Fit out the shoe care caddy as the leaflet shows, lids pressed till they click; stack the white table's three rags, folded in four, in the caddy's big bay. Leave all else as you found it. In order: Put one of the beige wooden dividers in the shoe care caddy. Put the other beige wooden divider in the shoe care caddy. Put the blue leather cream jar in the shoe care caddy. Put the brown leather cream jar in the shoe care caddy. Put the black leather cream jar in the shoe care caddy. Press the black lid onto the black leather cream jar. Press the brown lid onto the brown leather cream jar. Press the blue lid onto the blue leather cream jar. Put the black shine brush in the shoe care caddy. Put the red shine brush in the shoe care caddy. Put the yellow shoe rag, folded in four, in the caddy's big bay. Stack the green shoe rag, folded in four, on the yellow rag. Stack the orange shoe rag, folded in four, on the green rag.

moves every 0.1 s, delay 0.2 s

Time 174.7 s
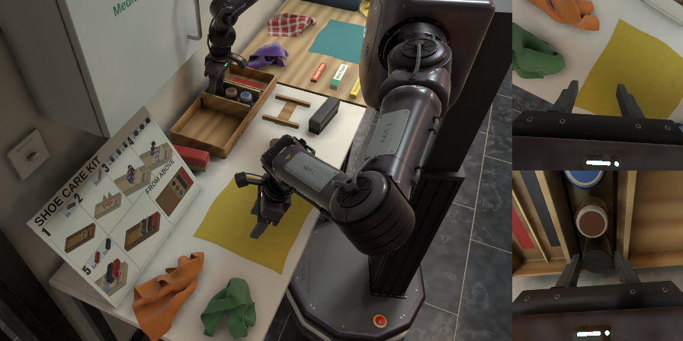C548 R467741562484598507459500409051e537632577 L500726408465594500501500600059e542624342

R514484491500498498505
R521489483499496498500
R528494477499494497504
R531496473499493496500e503496503
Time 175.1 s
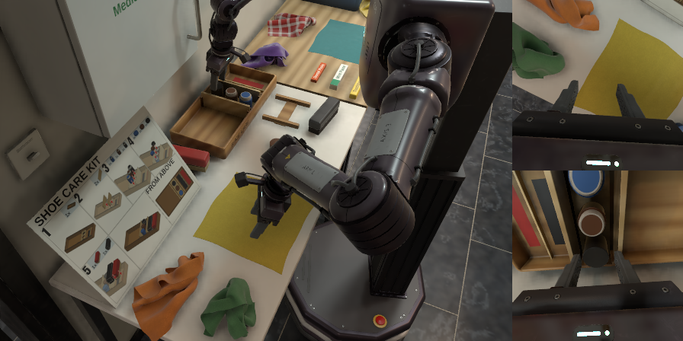C548 R470735560485599507460500408051e540629580 L500726408465594500501500600059e542624342

R532497472498493495506e502497502
R533497472498493495500e501499501
R534498472499494495504
R533498472499494496500
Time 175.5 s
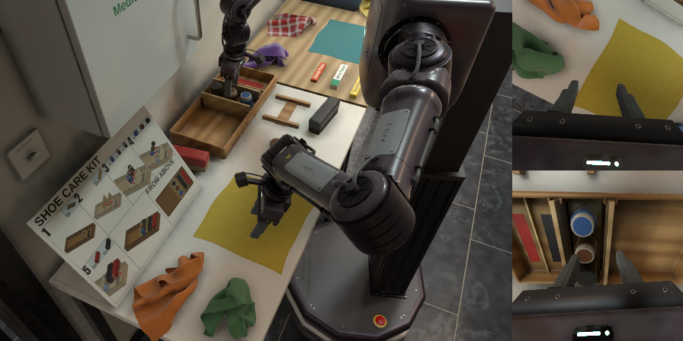C548 R483733548490599504470500405055e543627583 L500726408465594500501500600059e542624342

R532498472498493496505
R531500472499492496500
R529503471499491497500
R525508471499490498500e489506490
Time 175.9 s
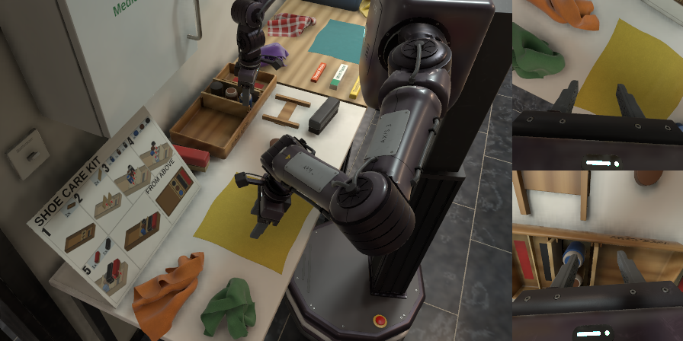C548 R497732536496600501479500402060e544627583 L500726408465594500501500600059e542625342

R522512471500488499500e486507488
R521513471500487499500e485510485
R519514471500488500500e486512485
R518515472500488500500e486513484
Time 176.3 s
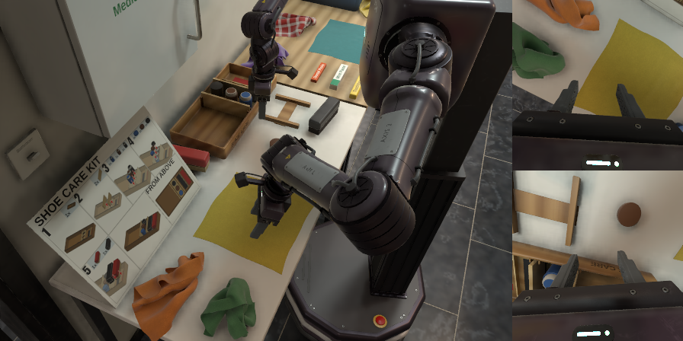C548 R508735523500600500496500400060e540630579 L500726408465594500501500600059e542624342

R518515475500489500500e487513483
R513516481500492500500
R508517488500495500500
R505516495499497500500
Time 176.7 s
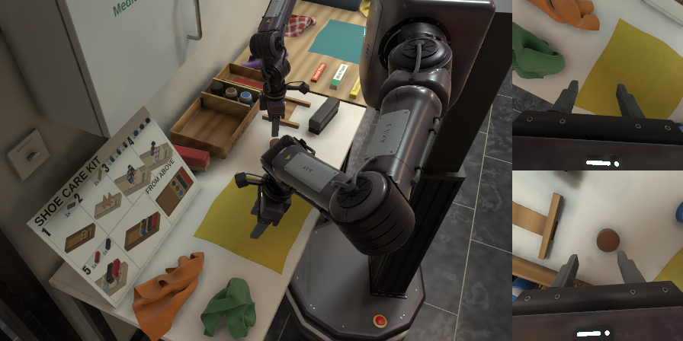C548 R516742510500600500514500401060e534636572 L500726408465594500501500600059e542624342

R502513499
R501508501
R501503501
hold
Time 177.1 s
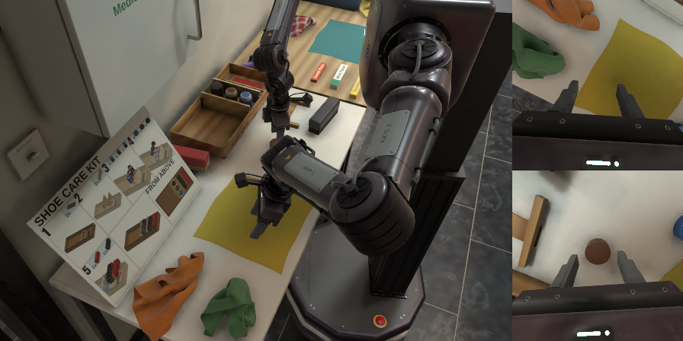C548 R518749507500600500519500402060e532640569 L500726408465594500501500600059e542624342

hold
hold
R500500500
R500502500500500500503
R501506500
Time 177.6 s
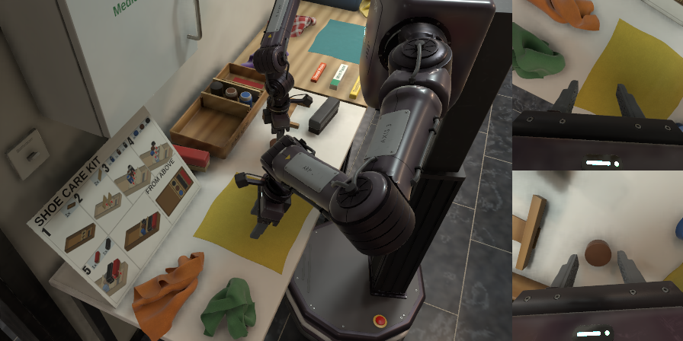C548 R518750507500600500519500402060e533641569 L500726408465594500501500600059e542624342

R501508500
R501509500500500501495
R500509500
R501506501
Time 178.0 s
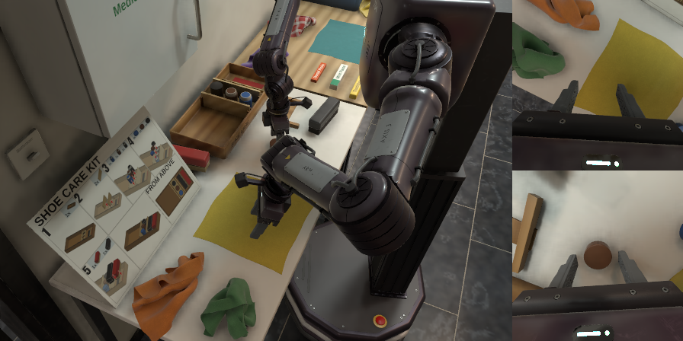C548 R518753507500600500519500402063e533642568 L500726408465594500501500600059e542624342

R501503501500500500505
hold
hold
hold
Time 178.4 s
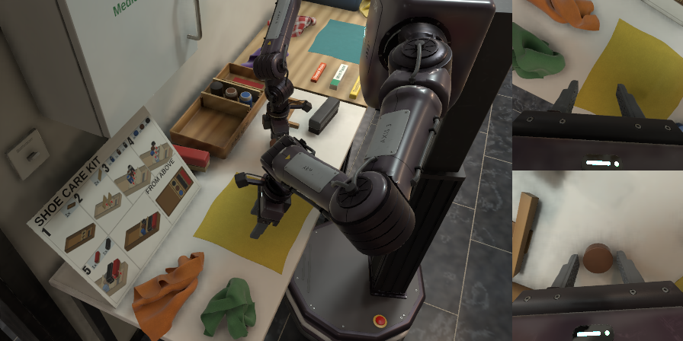C548 R518756507500600500519500402058e533644567 L500726408465594500501500600059e542624342

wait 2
R501500500500500500460
R501500500500500500460
R501499501500500500460
hold
R500499500500500500460
R501500500500500500490
R501500500500500500490
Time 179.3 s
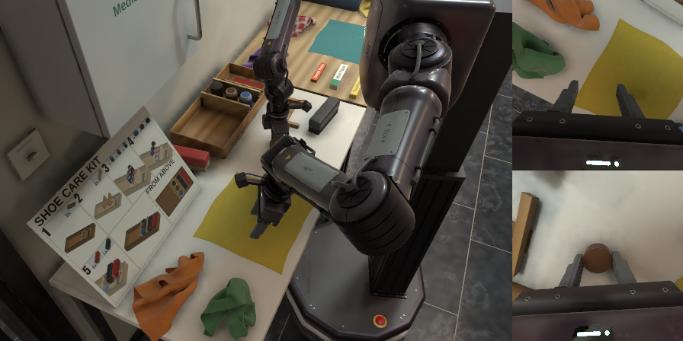C548 R518756507500600500519500402043e533644567 L500726408465594500501500600059e542624342

R501500501500500500490
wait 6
R501499501
R501497501
R501491500e497494500
R501485500e497491502
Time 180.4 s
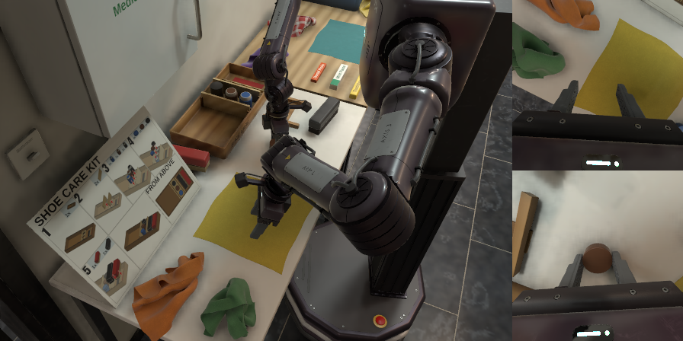C548 R518755507500600500519500402043e533644567 L500726408465594500501500600059e542624342

R500481502500501500500e500490505
R498478505500502500500e502488508
R495476512500506500500e505486512
R491476518500510500500e508485515
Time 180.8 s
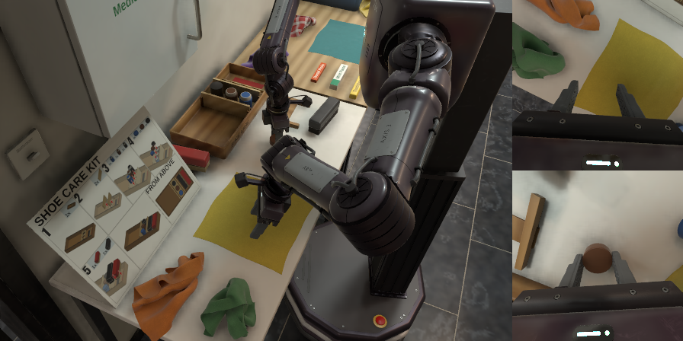C548 R518750507500600500518500402043e532640569 L500726408465594500501500600059e542624342

R487477523500512500500
R486478526500514500500
R486479527500514500500
R484480528500513500500
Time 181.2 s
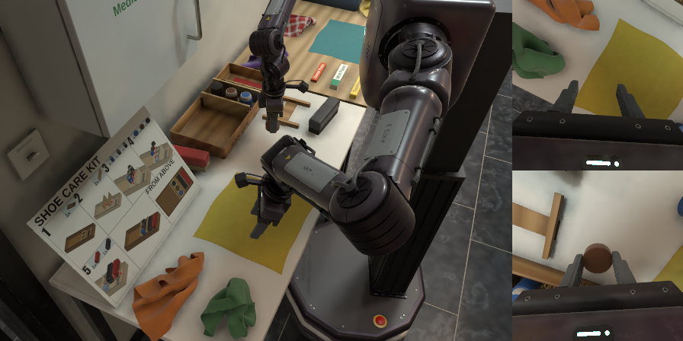C548 R513739514500600500505500400043e536634575 L500726408465594500501500600059e542624342

R482486530500512500500
R479492531500511500500
R477496532500510500500
R475498532500509500500e501493502
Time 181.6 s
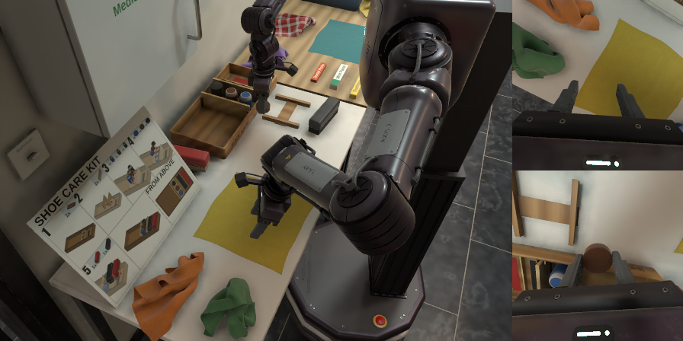C548 R506731527500600500484500401043e543628582 L500726408465594500501500600059e542624342

R474500532500508500500
R475500532501508501500
R476500531501508501500
R477501529500507500500
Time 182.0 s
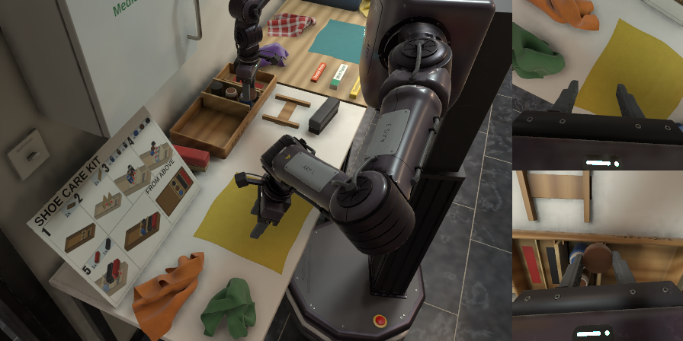C548 R495730541500600500470500404043e544626584 L500726408465594500501500600059e542624342

R480503523500505500500
R483504516500503501500
R489506509500502501500
R494509505
